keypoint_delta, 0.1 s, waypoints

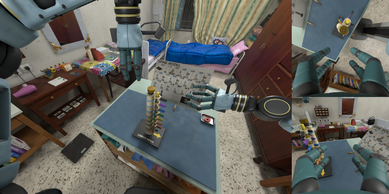R 205 283 319, -75 27 60, 63 0 78, 62, tips 19 -39 131, 19 39 131, -19 39 131, -19 -39 131. L -42 163 301, 0 100 -1, 0 -1 -100, 46, tips 19 31 131, 19 -31 131, -19 -31 131, -19 31 131. Base. Camera 583, 0 68 73, 100 0 0

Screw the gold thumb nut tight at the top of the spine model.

R500499501497501493502501501t500500500i500500500m500500500r500501500 L456466511499499497499499506t500500500i500500500m500501500r500499500 B501499500
